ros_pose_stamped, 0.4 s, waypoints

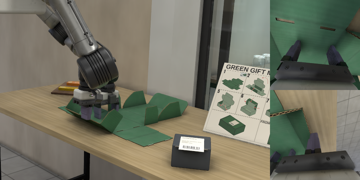R 236 -163 64, -6 -1 -100, -99 -14 6, 0. L 398 -34 15, 0 0 -100, 99 14 0, 80. Base. Camera -422 -1490 532, 54 81 -24, 84 -54 4
right_pose: {position: {x: 0.2364, y: -0.1633, z: 0.0640}, orientation: {x: 0.756, y: -0.654, z: -0.018, w: 0.023}}
right_gripper: {position: 0.0000}
left_pose: {position: {x: 0.3976, y: -0.0344, z: 0.0149}, orientation: {x: 0.655, y: 0.755, z: 0.000, w: 0.001}}
left_gripper: {position: 0.0800}
base: {forward: 0.0000, left: 0.0000, turn_left: 0.000}

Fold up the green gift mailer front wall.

right_pose: {position: {x: 0.2846, y: -0.1574, z: 0.0846}, orientation: {x: 0.758, y: -0.652, z: 0.003, w: -0.001}}
right_gripper: {position: 0.0400}
left_pose: {position: {x: 0.3948, y: -0.0340, z: 0.0059}, orientation: {x: 0.660, y: 0.751, z: 0.000, w: 0.000}}
left_gripper: {position: 0.0802}
